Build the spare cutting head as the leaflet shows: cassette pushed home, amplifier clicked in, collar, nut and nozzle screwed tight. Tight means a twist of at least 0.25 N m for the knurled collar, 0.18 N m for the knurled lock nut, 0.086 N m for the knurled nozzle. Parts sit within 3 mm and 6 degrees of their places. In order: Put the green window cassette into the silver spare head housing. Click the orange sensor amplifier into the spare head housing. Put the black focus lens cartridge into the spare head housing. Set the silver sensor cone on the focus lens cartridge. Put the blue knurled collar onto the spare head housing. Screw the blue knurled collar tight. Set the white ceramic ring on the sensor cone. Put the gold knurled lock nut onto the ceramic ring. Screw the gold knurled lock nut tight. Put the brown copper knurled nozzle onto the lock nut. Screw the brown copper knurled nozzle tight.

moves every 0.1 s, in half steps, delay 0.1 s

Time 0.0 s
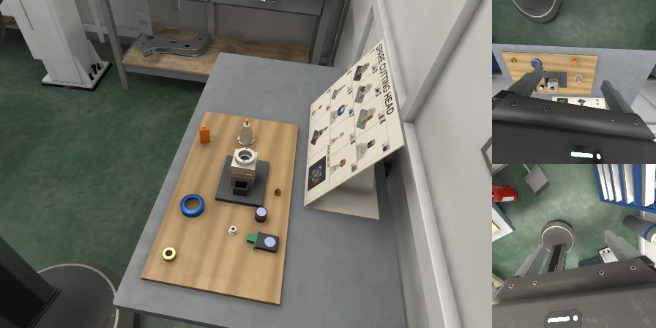C548 R410596220500600500463500407110e350517207 L462588428500600500537500593110e406508458

hold
R500506500 L500506500
R500520500e500518500 L500520500e502518501
R500536500e500536500 L500536500e500536500
R500546500e500548500 L500546500e498548499
R500542500e499546502 L500542500e497544497
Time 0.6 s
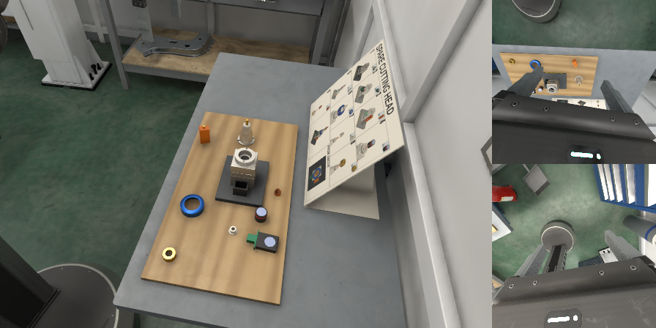C548 R410603220500600500463500407110e350523206 L462594428500600500537500593110e406514458

R500530500e499532502 L500528500e497532497
hold
hold
hold
hold
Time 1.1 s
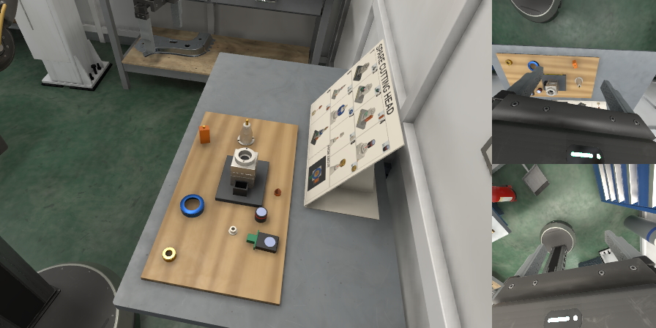C548 R410606220500600500463500407110e350527207 L461597428500600500537500593110e406518458

L500502500
R500500500
hold
L499502504497500500500
L499504507493502499500
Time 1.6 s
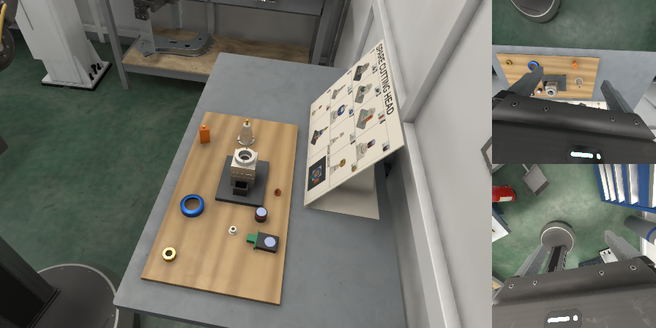C548 R410606220500600500463500407110e350527207 L461598428500600500537500593110e406518459

L499510513489502501500
L498514517486502501500
L498518520482504500500
L498524520477506499500
L498530520473508500500
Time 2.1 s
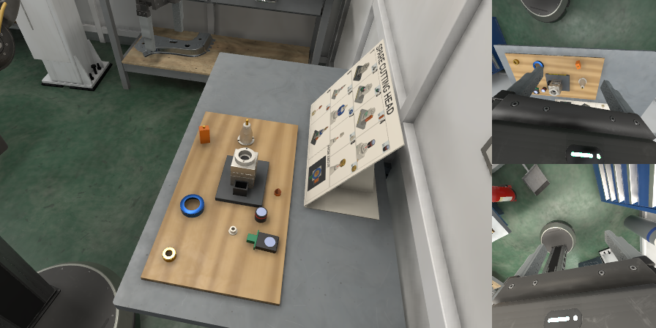C548 R410606220500600500463500407110e350527207 L461602432500599486540513591110e403526468

L500538516469512499500
L502544510467514498500
L505552504464518495500
L507558492461520495500
L510562477458526493500e516612546
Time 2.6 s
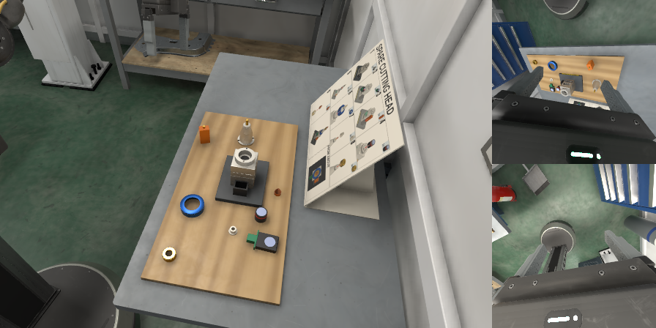C548 R410606220500600500463500407110e350527207 L462613434498590457552538577110e401547482

L515566462457530491500e528620538
L518568446457534489500e538622526
L522566429455538487500e553622512
L524560409458540484500e568618493
L526554392458546481500e581610478
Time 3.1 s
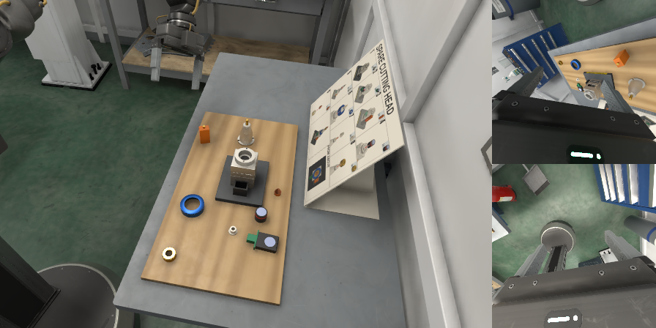C548 R410606220500600500463500407110e350527207 L466630419488568428575554538110e413577487

L524544379460548478500e590598462
L520536368460552476500e601584445
L520520360464554471500e610560429
L514514355468556469500e614538413
L508504355472558465500e611518401
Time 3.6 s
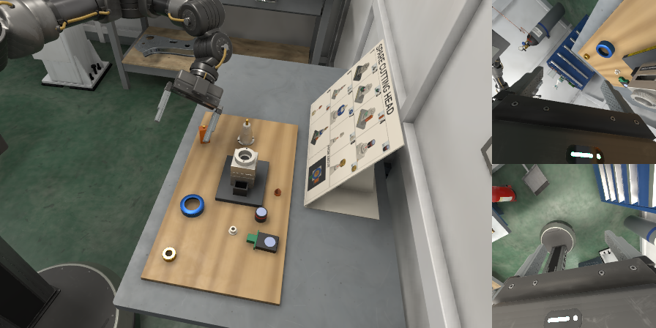C548 R410606220500600500463500407110e350527207 L471638386464548420590540483110e439596472

L505496361476558463500e605494390
L503494369482558460500e599474382
L504498384486556456500e586456381
L512504399491554450500e575442379
L523512416497552446500e560430377
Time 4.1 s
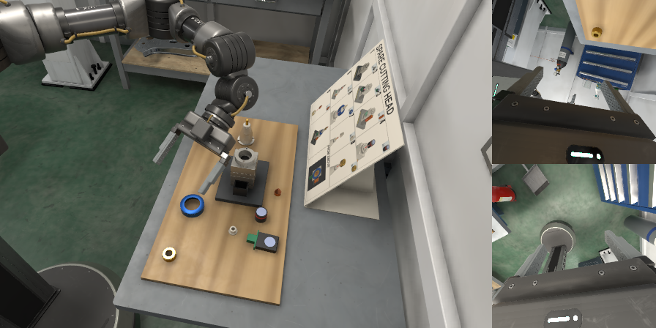C548 R410606220500600500463500407110e350527207 L473637355444554436576502435110e463589442

L537520434502550443500e548426379
L548522452506550439500
L560520468509550439500
L568514483513548440500
L572506494515546444500
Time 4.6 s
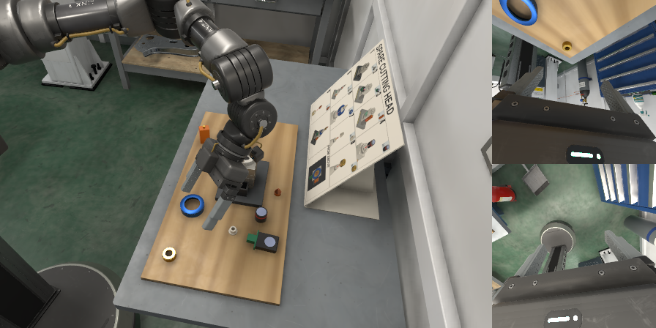C548 R410606220500600500463500407110e350527207 L486642343457582463534477409110e471571413

L572494503517544448500
L571484507518542452500
L566476510519538458500
L560472510519534463500
L553470509519528469500e487468448
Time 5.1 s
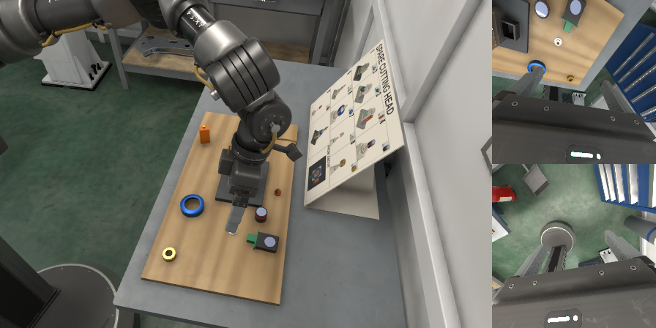C548 R410606220500600500463500407110e350527207 L503638344484598487492486401110e468556394

L546470508517524475500
L537472509513520479500
L527478508510514485500
L517484505506510490500
L509492502
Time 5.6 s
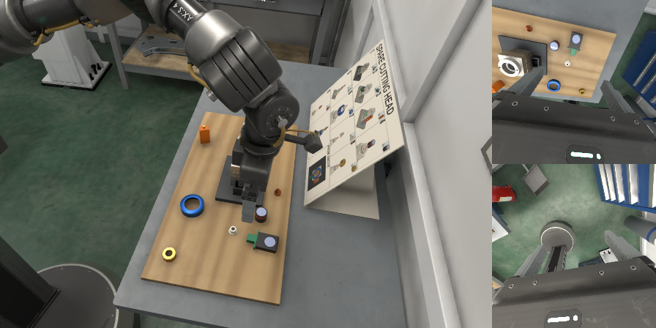C548 R410607220500600500463500407110e350527207 L512631346499600499475499403110e465551386

L503498500503502497500
L500500500501500498500
hold
hold
L500518500500500500460
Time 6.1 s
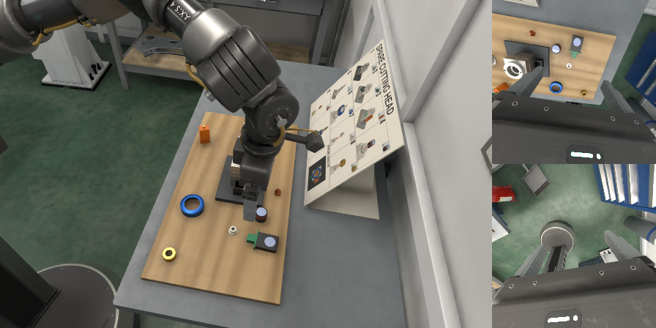C548 R410606220500600500463500407110e350527207 L512631346500600500474500404110e465550386

L500542500500500500460
L500572500500500500460
L500592500499500502460
L499606502499498502460
L500608500498498499468
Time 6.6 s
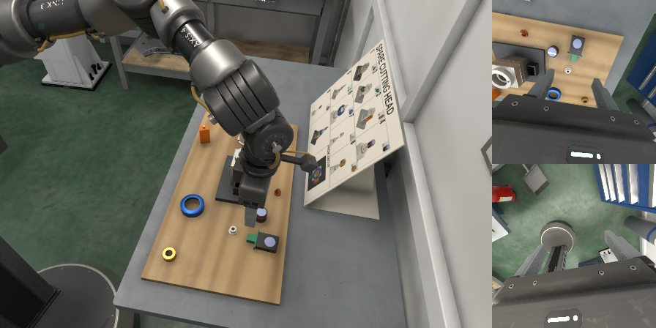C548 R410606220500600500463500407110e350527207 L512649346499600500474500403057e469561387

L500606500
L500598500
L500578500
L500554500e505548497
L500526500
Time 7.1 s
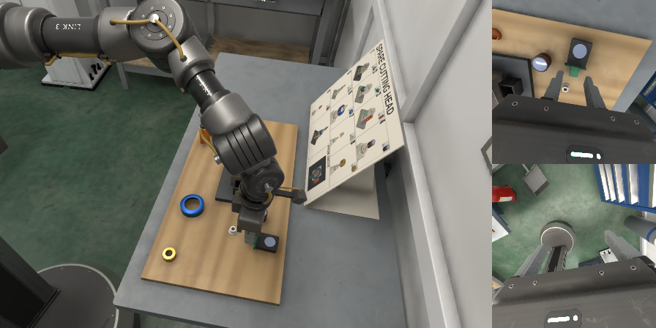C548 R410606220500600500463500407110e350527207 L512671346500600500474500403040e472576387

hold
hold
hold
hold
L500510500
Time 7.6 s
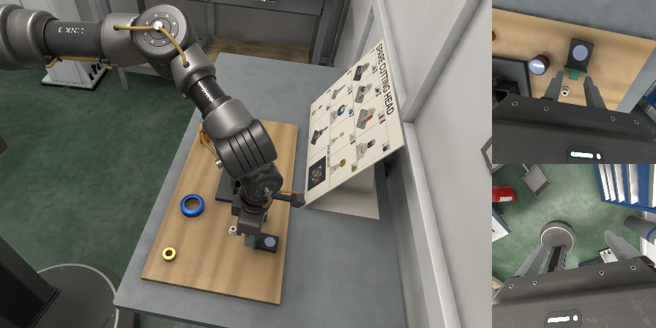C548 R410606220500600500463500407110e350527207 L512672346500600500475500403040e472578387

L500518500
L499524502
L500522500500502500500
L500514500
hold
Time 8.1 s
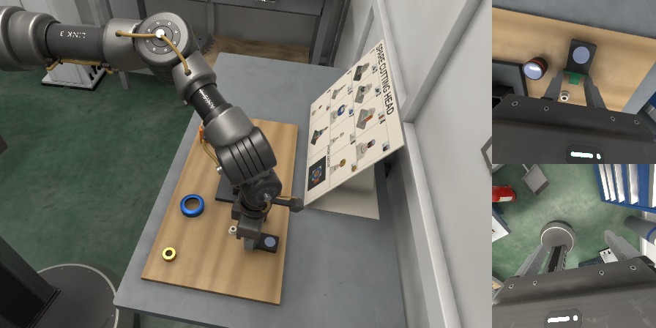C548 R410606220500600500463500407110e350527207 L512677346500600500474500404040e472581386

hold
L499500502500500500469
hold
L500500500
hold
hold
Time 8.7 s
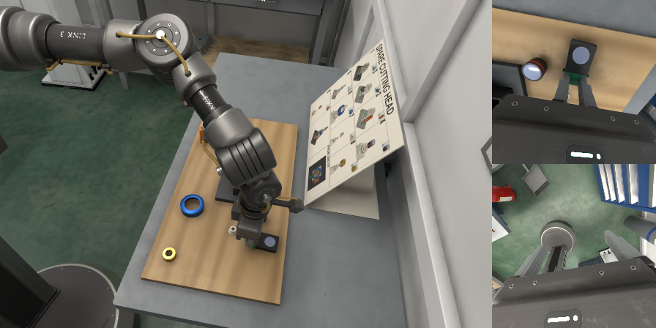C548 R410606220500600500463500407110e350527207 L512677346500600500474500404017e472581386

hold
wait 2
L499480502
L496458505
L487432518500498500500
L471420533
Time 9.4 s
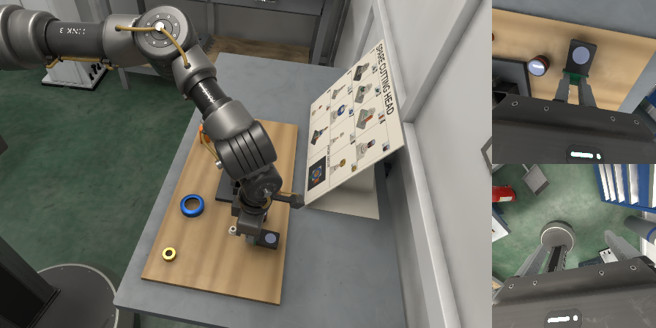C548 R410607220500600500463500407110e350527207 L511670347500600500474500403017e472576389

L459416552500498500500
L452424564500498500500
L445438571500496503500
L441446576
L439458582500496503500e474466602
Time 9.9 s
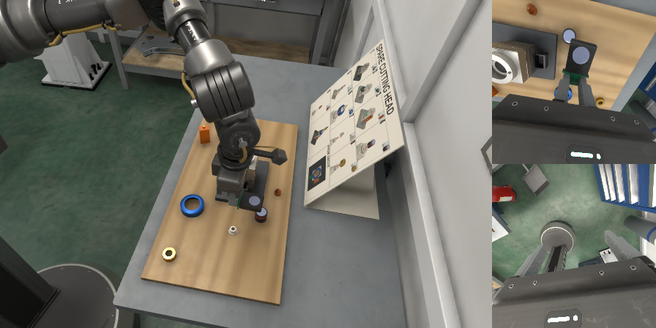C548 R410606220500600500463500407110e350527207 L499652363500600500476500403017e469563413

L437468586
L436478590502496501500
L439490590500496500500
L447512587500496500500
L458530581502496501500
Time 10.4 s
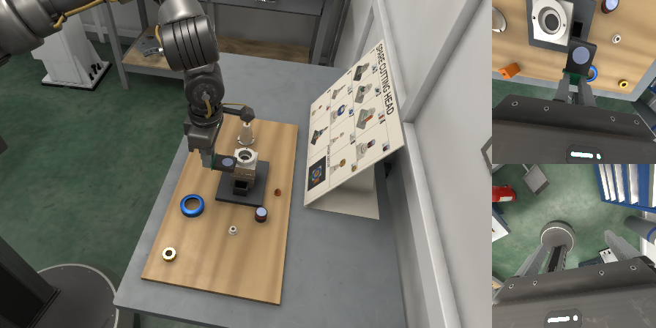C548 R410606220500600500463500407110e350527207 L484648384501600499479500402017e461561438

L478552561
L496564541
L507562519500498500500e502528510
L512548508
L508524499
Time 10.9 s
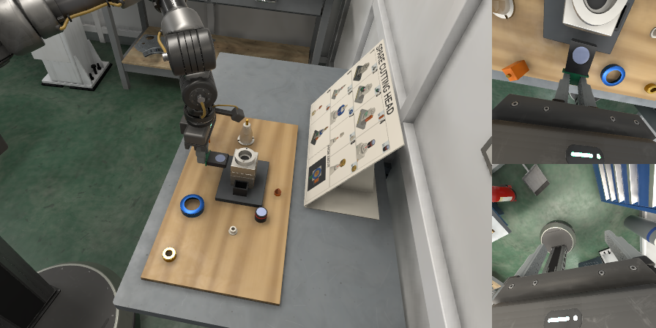C548 R410606220500600500463500407110e350527207 L483662394500600500481500402017e460569445

hold
L500500500
L500500500
hold
L503498500
